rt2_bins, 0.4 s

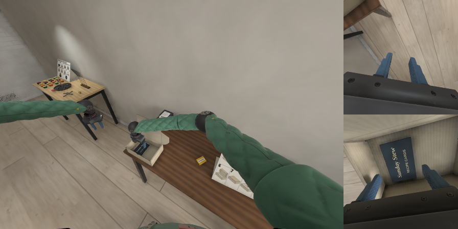R 700 272 81, 0 0 -100, -48 -88 0, 94. L 747 574 232, 0 0 -100, -34 94 0, 39. Base. Head 0 41. Camera 151 10 905, 74 0 -67, 0 -100 1

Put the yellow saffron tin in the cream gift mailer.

0 101 88 168 127 125 117 25 128 128 128 128 128 128 164 128 128 128 128 128
